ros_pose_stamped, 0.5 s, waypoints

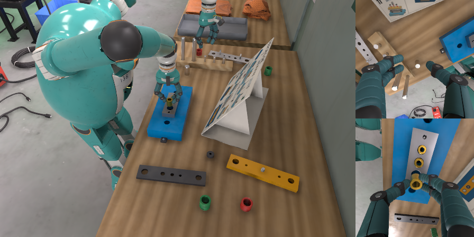R 338 -67 113, 0 0 -100, 96 27 0, 17, tips 0 -17 145, 12 16 146, -12 19 146. L 443 233 213, 0 0 -100, -57 -82 0, 45, tips 0 32 145, 12 -31 147, -12 -30 147. Base. Camera 544 -818 784, -16 69 -71, 98 21 -1
right_pose: {position: {x: 0.3384, y: -0.0674, z: 0.1128}, orientation: {x: 0.605, y: 0.796, z: -0.002, w: 0.001}}
right_gripper: {position: 0.0172}
right_thumb: {thumb_x: 0.0000, thumb_y: -0.0169, thumb_z: 0.1450}
right_index: {index_x: 0.0115, index_y: 0.0160, index_z: 0.1464}
right_middle: {middle_x: -0.0115, middle_y: 0.0187, middle_z: 0.1463}
left_pose: {position: {x: 0.4432, y: 0.2334, z: 0.2128}, orientation: {x: 0.954, y: -0.301, z: 0.002, w: 0.001}}
left_gripper: {position: 0.0453}
left_thumb: {thumb_x: 0.0000, thumb_y: 0.0319, thumb_z: 0.1452}
left_index: {index_x: 0.0115, index_y: -0.0306, index_z: 0.1465}
left_middle: {middle_x: -0.0115, middle_y: -0.0304, middle_z: 0.1466}
base: {forward: 0.0000, left: 0.0000, turn_left: 0.000}

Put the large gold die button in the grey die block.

right_pose: {position: {x: 0.3397, y: -0.0669, z: 0.0921}, orientation: {x: 0.605, y: 0.796, z: 0.008, w: 0.003}}
right_gripper: {position: 0.0027}
right_thumb: {thumb_x: 0.0000, thumb_y: -0.0099, thumb_z: 0.1430}
right_index: {index_x: 0.0115, index_y: 0.0104, index_z: 0.1444}
right_middle: {middle_x: -0.0115, middle_y: 0.0107, middle_z: 0.1433}
left_pose: {position: {x: 0.4431, y: 0.2337, z: 0.2125}, orientation: {x: 0.954, y: -0.301, z: 0.002, w: 0.002}}
left_gripper: {position: 0.0451}
left_thumb: {thumb_x: 0.0000, thumb_y: 0.0322, thumb_z: 0.1460}
left_index: {index_x: 0.0115, index_y: -0.0311, index_z: 0.1467}
left_middle: {middle_x: -0.0115, middle_y: -0.0307, middle_z: 0.1466}
base: {forward: 0.0000, left: 0.0001, turn_left: 0.000}
